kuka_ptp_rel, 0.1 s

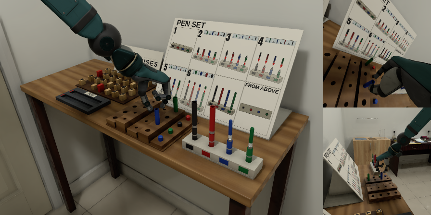R joints 10 30 114 -1 0, 610 -82 890, 0 0 -100, 98 -17 0, 10, tips 16 29 124, 16 64 125, 6 43 73. Torso joints 605. Camera 322 -692 1257, 39 78 -48, 88 -48 -7

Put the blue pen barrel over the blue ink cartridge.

PTP_REL {A1 0.04, A2 0.54, A3 -0.06, A4 -0.48, A5 -0.03}
GRIP(13.2)
SET_thumb({thumb_x -0.1, thumb_y -0.5, thumb_z 0.9})
